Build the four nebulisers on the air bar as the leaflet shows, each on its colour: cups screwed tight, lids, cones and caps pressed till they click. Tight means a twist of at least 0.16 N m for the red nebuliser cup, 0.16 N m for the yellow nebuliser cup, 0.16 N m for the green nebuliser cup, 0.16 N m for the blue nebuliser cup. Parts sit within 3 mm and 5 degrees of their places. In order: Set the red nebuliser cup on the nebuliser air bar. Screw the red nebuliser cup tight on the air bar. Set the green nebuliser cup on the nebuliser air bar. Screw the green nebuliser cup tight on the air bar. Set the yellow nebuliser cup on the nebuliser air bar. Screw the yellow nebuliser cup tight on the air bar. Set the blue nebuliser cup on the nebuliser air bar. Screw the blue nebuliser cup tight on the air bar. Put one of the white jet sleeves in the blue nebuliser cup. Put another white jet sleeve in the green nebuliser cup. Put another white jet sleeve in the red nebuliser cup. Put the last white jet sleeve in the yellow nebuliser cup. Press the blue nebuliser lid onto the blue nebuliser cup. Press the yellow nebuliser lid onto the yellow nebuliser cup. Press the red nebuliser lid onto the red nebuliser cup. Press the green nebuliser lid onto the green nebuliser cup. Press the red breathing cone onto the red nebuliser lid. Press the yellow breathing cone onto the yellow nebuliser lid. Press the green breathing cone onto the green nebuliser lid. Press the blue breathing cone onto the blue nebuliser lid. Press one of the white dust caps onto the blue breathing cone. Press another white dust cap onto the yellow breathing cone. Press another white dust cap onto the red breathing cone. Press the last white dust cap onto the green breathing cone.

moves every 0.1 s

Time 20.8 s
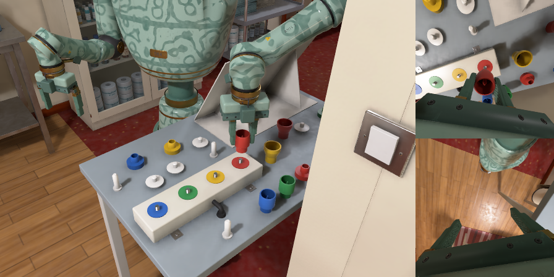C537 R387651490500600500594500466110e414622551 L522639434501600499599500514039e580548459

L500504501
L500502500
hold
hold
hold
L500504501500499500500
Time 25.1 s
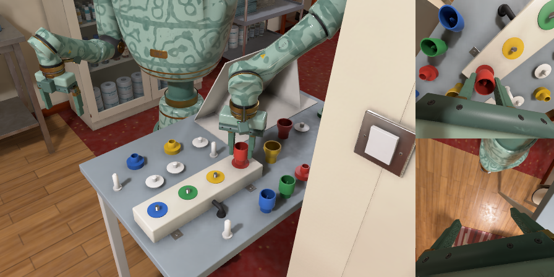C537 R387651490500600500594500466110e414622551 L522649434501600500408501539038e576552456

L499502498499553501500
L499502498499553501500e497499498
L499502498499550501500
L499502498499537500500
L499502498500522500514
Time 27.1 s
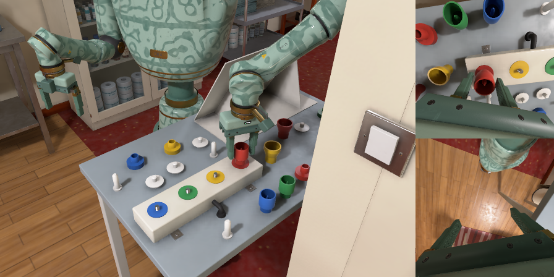C537 R387651490500600500594500466110e414622551 L522649434500600499409500458049e577552456

L500500500500445500500
L500500501501445500500
L500500500501446500500
L500500500500446500500e499499499
L500500500500446500500
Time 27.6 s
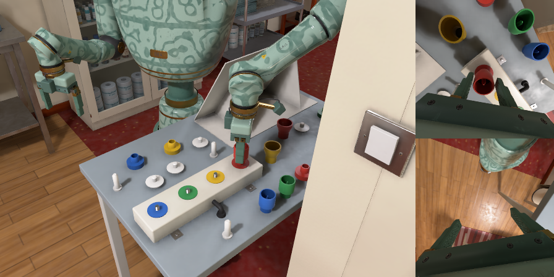C537 R387651490500600500594500466110e414622551 L522650434501600499490499400049e577553456

L500499500500446500500
L500499501500445500500
L500499501500445500500
L500500500500445500500e499499499
L500500500500445501500
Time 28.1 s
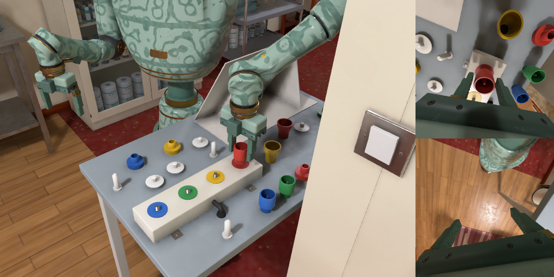C537 R387651490500600500594500466110e414622551 L522649434501600499580498440049e577553456

L500500500500446501500
L500500501500446500500
L500500501500446500500e499499499
L500499500500445501500
L500499500500445501500
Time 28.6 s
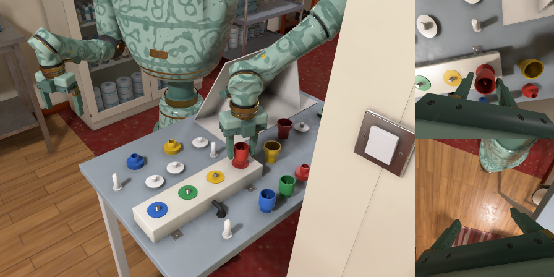C537 R387651490500600500594500466110e414622551 L521649434500600498593500537049e577553457

L501500501501446500500
L500500500500448500500
L499499500500460500500
L500499501500474500500e499498499
L501500500500487500500
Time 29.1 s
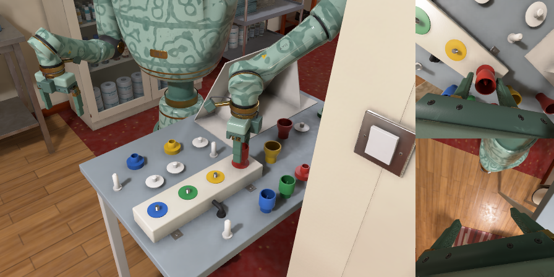C537 R387651490500600500594500466110e414622551 L522649434501600499536501593049e577553457

L500500500
hold
L500499500500500500479
hold
hold
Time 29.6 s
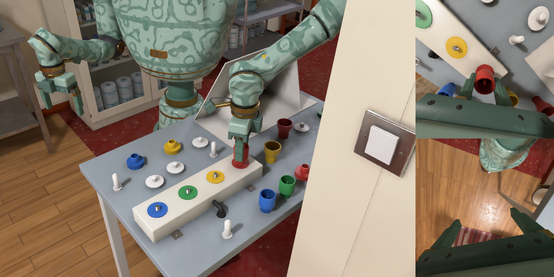C537 R387651490500600500594500466110e414622551 L522650434501600499533500594038e577553457

hold
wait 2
L500500499499515500500
L500500499499531500500
L500500499500543500500
L500500499500551500500
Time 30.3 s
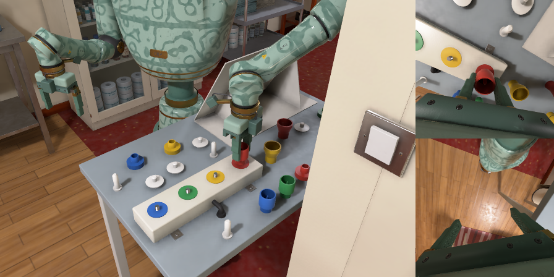C537 R387651490500600500594500466110e414622551 L522650434501600499567500574038e577554457

L500500500499554500500e499498499
L500500500499554500500
L500500500500554500500
L500500500500556500500
L500500500500555500500
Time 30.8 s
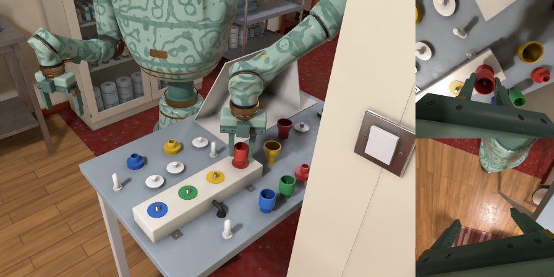C537 R387651490500600500594500466110e414622551 L522650434501600499598499481038e577553457

L501500500500554500500e499498499
L501500500500555500500
L501500500500556500500
L501500500500555500500
L501500499500554500500
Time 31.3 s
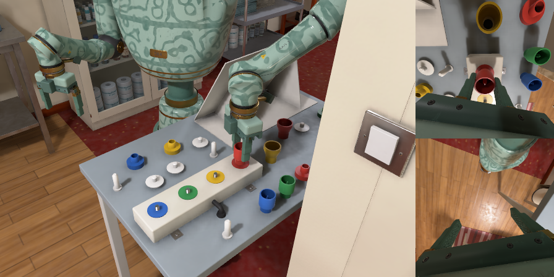C537 R387651490500600500594500466110e414622551 L521650434501600499534499406038e577553456

L501500499500554500500e499498499
L501500499499555500500
L501500499499555500500
L501500499500555500500
L501500499499555500500e499498499
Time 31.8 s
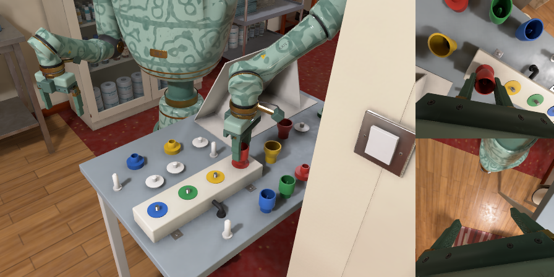C537 R387651490500600500594500466110e413621552 L521650434501600499437500422038e577553456

L501500499499555500500
L501500498500556500500
L501500498499555500500
L501500498499555500500
L500500498499555500500e498498498
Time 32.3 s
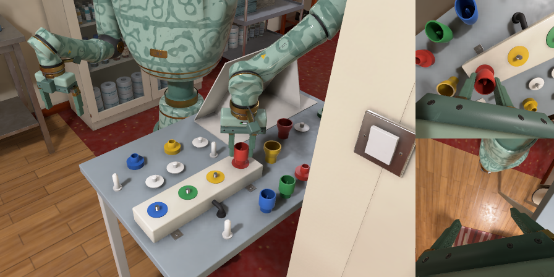C537 R387651490500600500594500466110e413621552 L522650434501600499401501515038e577552456

L500500498499555500500
L500500498499555500500
L500500498499554500500
L500500499499552500500
L500500499500539500500
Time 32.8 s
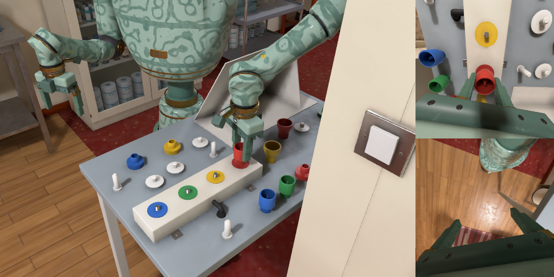C537 R387651490500600500594500466110e414622551 L522650434501600499461501592038e577552456

L500500499500523500514
L500500499499510500511
hold
hold
L499500501500498500500
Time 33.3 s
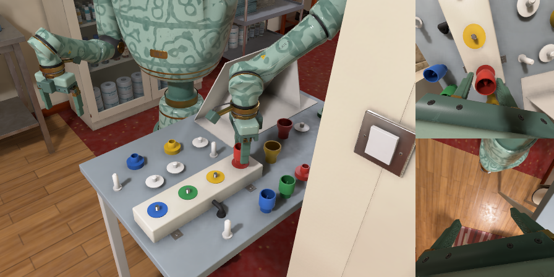C537 R387651490500600500594500466110e414622551 L522650434501600498482502598049e577552456

L499500501500486501500e498497498
L500499500500471501500
L501499500501458500500
L500500501501450500500
L500500500500447500500
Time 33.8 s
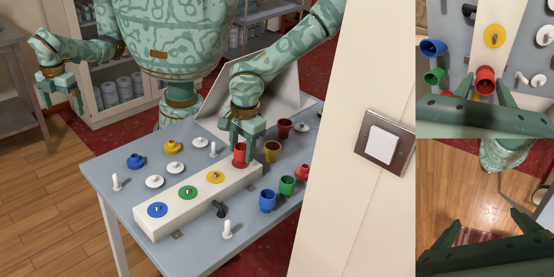C537 R387651490500600500594500466110e414622551 L522650434500600499430501571049e576552456

L500499500500446500500
L500499500500446500500
L500500500500445500500e499499499
L500500500500446500500
L500499500500446500500
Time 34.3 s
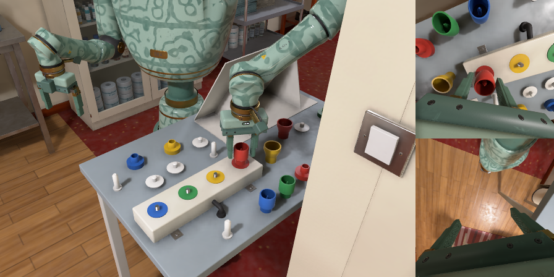C537 R387651490500600500594500466110e414622551 L522650434500600499403500477049e577552456

L500500501500446500500
L500500501500445500500
L500499500500445500500e499499499
L500499500500445500500
L500500500500445500500
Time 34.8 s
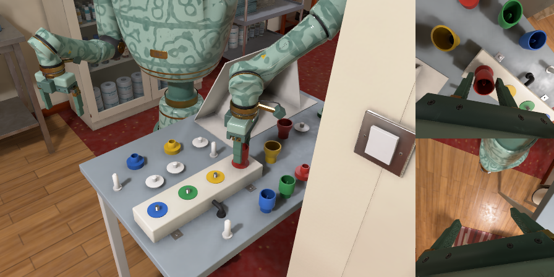C537 R387651490500600500594500466110e414622551 L522650434501600498470499405049e577553456

L500500501501446500500
L500499501500446501500
L500499500500446500500e500498500
L500500500500446500500
L500500500500445500500
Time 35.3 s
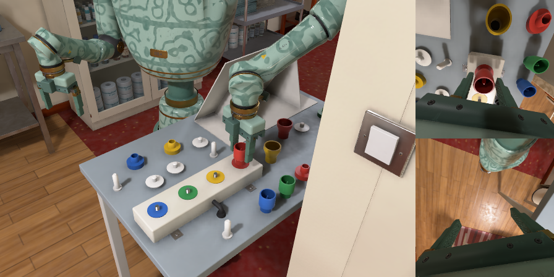C537 R387651490500600500594500466110e413621552 L522650434501600499566498425049e577553456

L500500501500446500500
L500499500500446501500
L500500500500446501500e501498500
L500500500500445500500
L500499500500445500500
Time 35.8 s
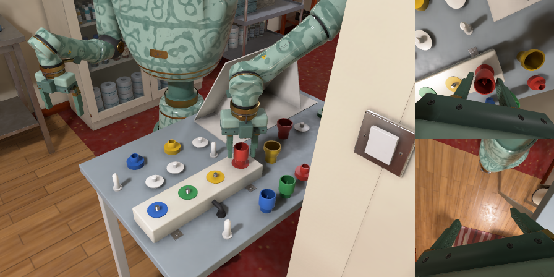C537 R387651490500600500594500466110e414622551 L522650434501600499598499518049e577553456

L500499501500446500500
L500500501500445500500
L500500500500448501500e500499500
L500500500500460501500
L500499500500474500500
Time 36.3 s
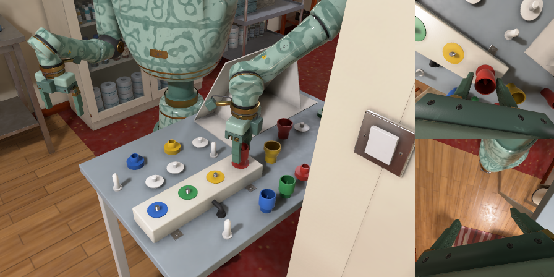C537 R387651490500600500594500466110e414622551 L522650434500600499544501590049e577553457

L500499501500487500500
hold
L500500500
L500500500500500500479
hold
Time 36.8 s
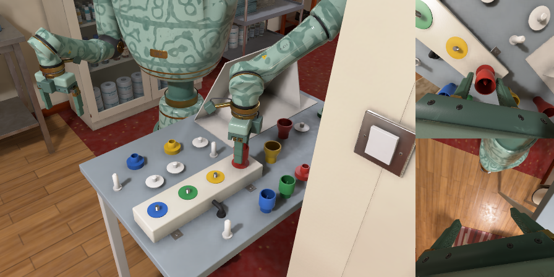C537 R387651490500600500594500466110e414622551 L522650434500600499533501594048e577554457

hold
hold
hold
hold
L500500499500515500500
L500500499499531500500
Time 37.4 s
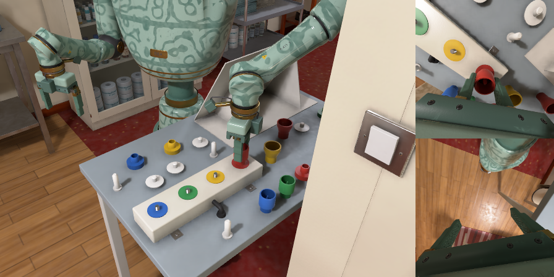C537 R387651490500600500594500466110e414622551 L522650434500600499547501588039e577554457

L500500499499543500500
L500500499500550500500
L500500500499554500500e498498498
L500500500499555500500
L500500500500556500500
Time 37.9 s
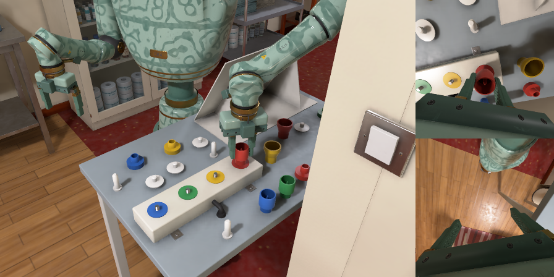C537 R387651490500600500594500466110e414622551 L522650434500600499599500512039e577553456

L500500500499555500500
L500500500499555500500
L501500500500555500500
L501500500500555500500e498497498
L501500500499555500500
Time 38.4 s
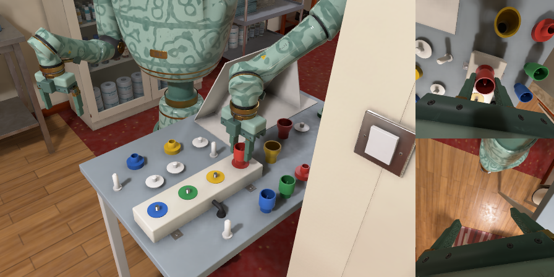C537 R387651490500600500594500466110e414622551 L521650434500600499560499420038e577553456

L501500499499554500500
L501500499499554500500
L501500499499555500500
L501500499499555500500
L501500499499555500500e499497499
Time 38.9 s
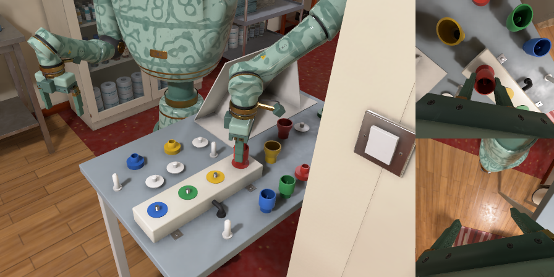C537 R387651490500600500594500466110e414622551 L521650434501600500463500407038e577553456

L501500499499555500500
L501500499499554500500
L501500499499555500500
L501500498499555500500
L501500498499555500500e499498499
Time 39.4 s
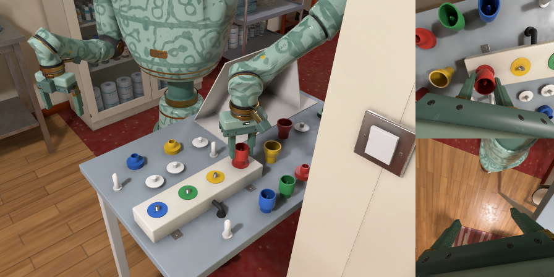C537 R387651490500600500594500466110e414622551 L522650434501600499401501484038e576553456

L501500498499555501500
L500500498499555501500
L500500498499555501500
L500500498500555500500
L500500499500555500500e499498499
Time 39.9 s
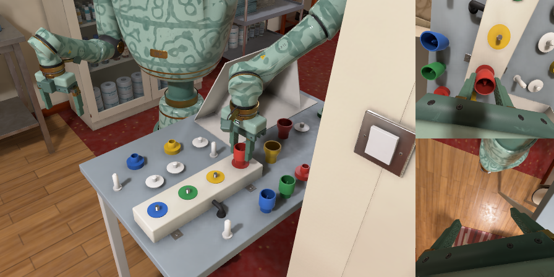C537 R387651490500600500594500466110e414622551 L522650434501600499436501577038e576552456

L500500499500552501500
L500500499500539500500
L500500499500523500515
L500500499500510500511
L500500500500503500500
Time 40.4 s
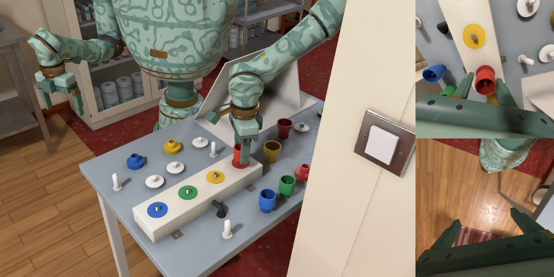C537 R387651490500600500594500466110e413621552 L522650434501600499482501598049e576552456

hold
L500500501500498500500
L500500501500486500500
L500500500500471500500
L500499500500458500500e501498500
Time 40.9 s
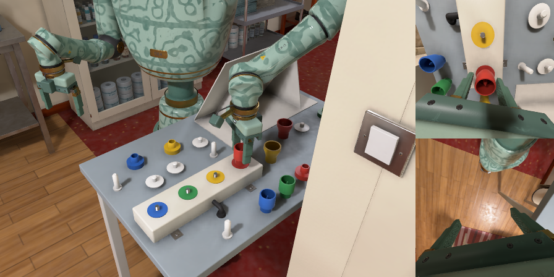C537 R387651490500600500594500466110e413621552 L522650434501600499454501589049e576552456

L500499500500450501500
L500499500500447500500
L500500501500446500500
L499500500500446500500e499499499
L500499500500446500500
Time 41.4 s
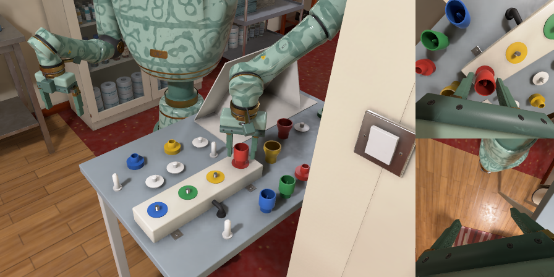C537 R387651490500600500594500466110e414622551 L522650434501600499400501508049e576552456

L500499500500445500500
L500500501500445500500
L500500500500445500500
L500500500500446500500e499499499
L500500500500446500500
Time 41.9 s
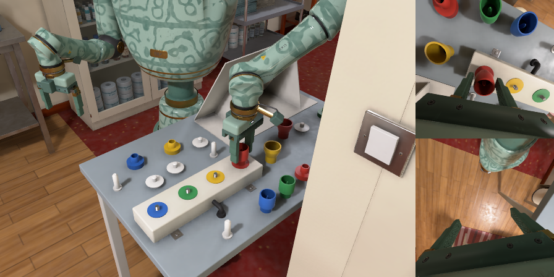C537 R387651490500600500594500466110e414622551 L522650434501600499442499419049e577553456

L500499501500446500500
L500499501500445500500
L500500501500446501500
L500500500500446501500e499498499
L500500500500446500500
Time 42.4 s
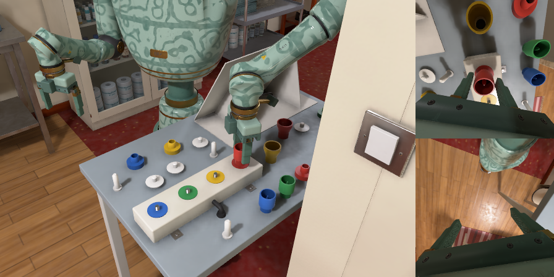C537 R387651490500600500594500466110e414622551 L522650434500600498540498408049e577553456

L500499500500445500500
L500499500501446500500
L500500501501446501500
L500500500500445500500
L500499500500445500500
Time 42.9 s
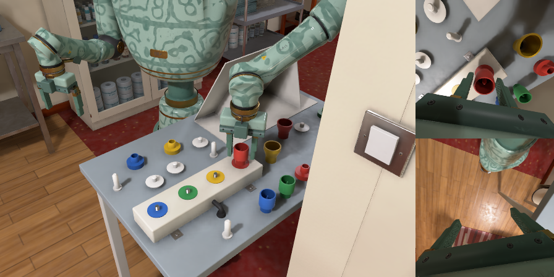C537 R387651490500600500594500466110e414622551 L522650434501600499599499487049e577554457

L500499500500446500500e499499499
L500500501500446500500
L500500500500446500500
L500500500500445500500
L500499500500448500500
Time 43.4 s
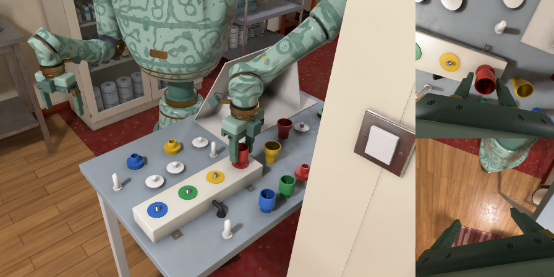C537 R387651490500600500594500466110e414622551 L522650434501600499563500578049e577554457

L500499501500460500500e500499500
L500500501499475500500
L500500500499487500500
hold
hold
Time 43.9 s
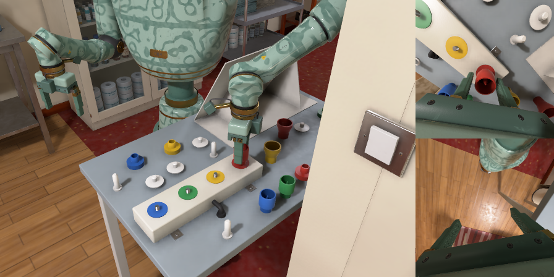C537 R387651490500600500594500466110e414622551 L522650434501600499533501594049e577554457

L500500500500501500479
hold
hold
hold
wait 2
L500499500500513501500
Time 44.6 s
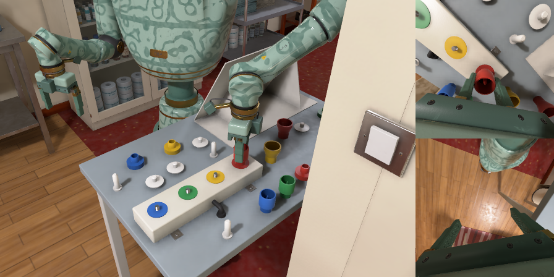C537 R387651490500600500594500466110e414622551 L522650434501600499534501594039e577554457

L500500500500528501500
L500500500500540500500
L500500500500548500500e498498498
L500500500500551500500
L500500500500552500500
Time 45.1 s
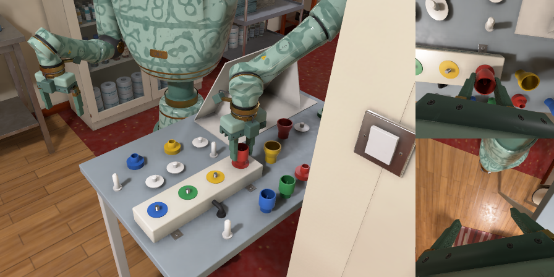C537 R387651490500600500594500466110e414622551 L522650434501600499589500546039e577553456

L500500500500552500500
L500500500500552500500
L501500500500552500500e499498499
L501500500500552500500
L501500500500552500500
